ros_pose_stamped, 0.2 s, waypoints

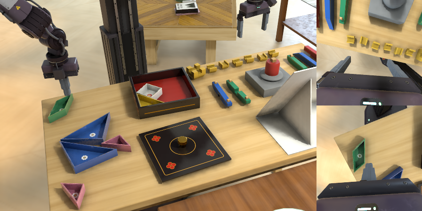R 181 -324 871, 0 1 -100, 39 92 1, 0. L 203 448 904, 0 0 -100, 0 -100 0, 110. Base. Camera 1267 -450 1557, -74 32 -60, 44 90 -7
right_pose: {position: {x: 0.1811, y: -0.3243, z: 0.8707}, orientation: {x: -0.198, y: -0.980, z: -0.004, w: 0.000}}
right_gripper: {position: 0.0000}
left_pose: {position: {x: 0.2029, y: 0.4483, z: 0.9042}, orientation: {x: 1.000, y: 0.000, z: 0.000, w: 0.000}}
left_gripper: {position: 0.1100}
base: {forward: 0.0000, left: 0.0000, turn_left: 0.000}

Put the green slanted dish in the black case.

right_pose: {position: {x: 0.1599, y: -0.3486, z: 0.8487}, orientation: {x: -0.240, y: -0.971, z: 0.000, w: 0.000}}
left_pose: {position: {x: 0.2037, y: 0.4486, z: 0.9039}, orientation: {x: 1.000, y: 0.000, z: -0.001, w: 0.001}}
base: {forward: 0.0001, left: 0.0001, turn_left: 0.000}
